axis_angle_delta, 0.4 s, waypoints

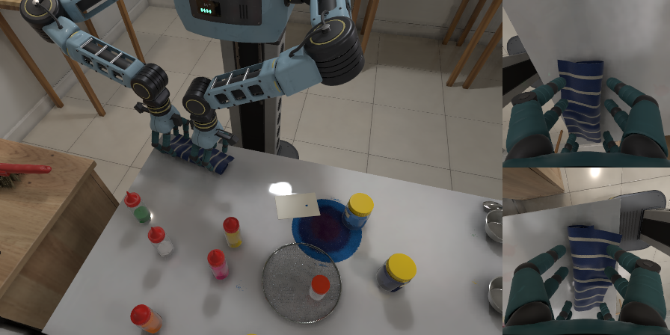R 354 -108 38, -1 3 -100, -99 12 2, 56, tips 19 -36 131, 19 36 131, -19 36 131, -19 -36 131. L 373 20 40, -2 -3 -100, 97 -22 -1, 56, tips 19 36 131, 19 -36 131, -19 -36 131, -19 37 131. Base. Camera 867 312 735, -56 -20 -80, -29 96 -4

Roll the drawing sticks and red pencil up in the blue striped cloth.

right position: 0.4 0.1 -0.2; rotation: 0.32 0.95 0.07 2.1; gripper: 5.6; thumb: 0.0 0.0 0.0; index: 0.0 0.0 0.0; middle: 0.0 0.0 0.0; ring: 0.0 0.0 0.0
left position: 0.2 -0.4 -0.3; rotation: 0.18 0.98 0.00 2.1; gripper: 5.6; thumb: 0.0 0.0 0.0; index: 0.0 0.0 0.0; middle: 0.0 0.0 0.0; ring: 0.0 0.1 0.0
base: 0.0 0.0 0.0
